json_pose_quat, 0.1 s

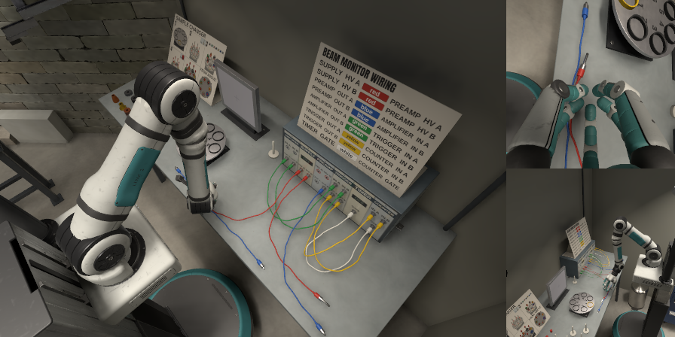R 384 171 70, 27 57 -78, 76 -62 -19, 21, tips 0 -19 147, 17 -6 146, 11 15 147, -11 15 146, -18 -6 147. Base. Camera 186 -435 1064, 34 46 -82, 74 -67 -7
{"arm": {"position": [0.384, 0.171, 0.070], "rotation": [0.218, -0.864, -0.379, -0.251], "gripper": 0.021, "thumb": [0.000, -0.019, 0.147], "index": [0.017, -0.006, 0.146], "middle": [0.011, 0.015, 0.147], "ring": [-0.011, 0.015, 0.146], "little": [-0.018, -0.006, 0.147]}, "base": [0.000, 0.000, 0.000]}

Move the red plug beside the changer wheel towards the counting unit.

{"arm": {"position": [0.372, 0.180, 0.055], "rotation": [0.241, -0.836, -0.431, -0.239], "thumb": [0.000, -0.018, 0.147], "index": [0.018, -0.006, 0.146], "middle": [0.011, 0.015, 0.146], "ring": [-0.011, 0.015, 0.147], "little": [-0.018, -0.006, 0.146]}}
